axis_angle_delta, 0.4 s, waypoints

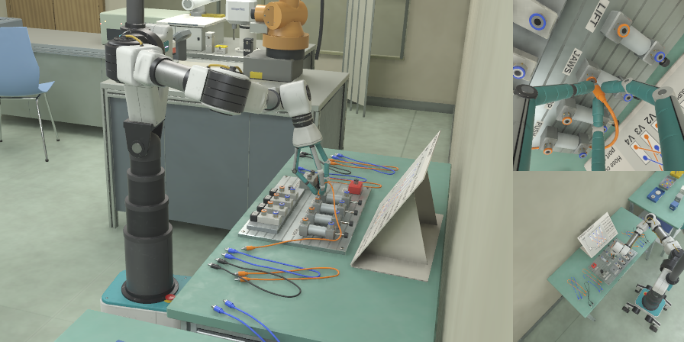R 573 -89 81, 30 -5 -95, 95 -10 30, 11, tips 0 -13 198, 9 5 199, -11 6 199. Base. Camera 688 -1800 787, -16 92 -36, 98 19 3

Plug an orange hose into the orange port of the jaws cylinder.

position: -0.3 0.2 -0.1; rotation: 0.18 0.98 0.00 13.4; gripper: 0.0; thumb: 0.0 0.1 0.0; index: -0.3 -0.1 -0.1; middle: 0.5 -0.3 -0.2
base: 0.0 0.0 0.0
